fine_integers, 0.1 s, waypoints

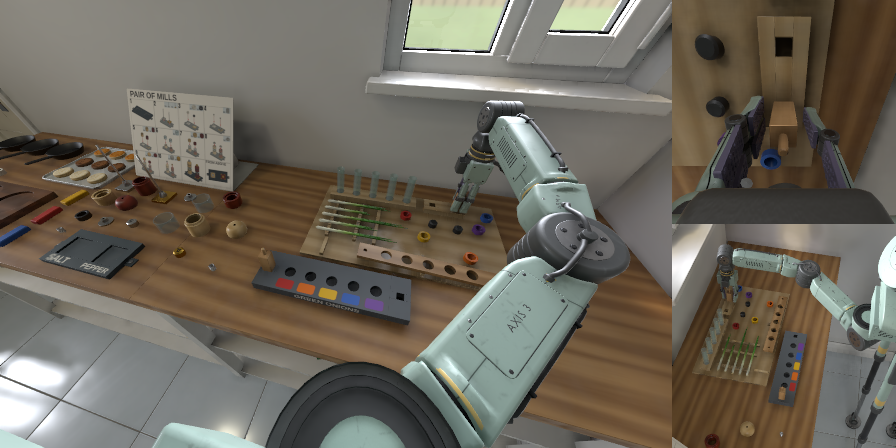R 855 -206 55, 0 0 -100, 100 1 0, 44. Base. Camera 235 20 501, 68 18 -71, 25 -97 0
85517,-20582,5486,22151,22275,-35,4408,0,0,0

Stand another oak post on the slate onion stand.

85502,-20600,5545,21982,22414,43,88,28,47,5
